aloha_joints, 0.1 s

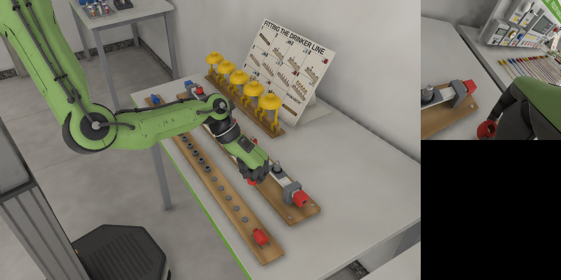R joints -6 36 86 -70 78, 396 -494 141, 0 0 -100, 32 -95 0, 12, tips 16 28 124, 16 64 125, 7 45 63, -10 42 56. Torso joints 937. Base. Camera -48 -939 786, 45 63 -63, 78 -62 -7
[-0.100, 0.633, 1.499, -1.222, 1.367, 0.12, 0.016, 0.028, 0.124, 0.016, 0.064, 0.125, 0.007, 0.045, 0.063, -0.010, 0.042, 0.056, 0.937, 0.000, 0.000, 0.000]

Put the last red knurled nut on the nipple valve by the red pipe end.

[0.011, 0.604, 1.474, -1.260, 1.254, 0.00, 0.016, 0.041, 0.121, 0.017, 0.051, 0.121, 0.007, 0.045, 0.063, -0.010, 0.042, 0.056, 0.937, 0.000, 0.000, 0.000]
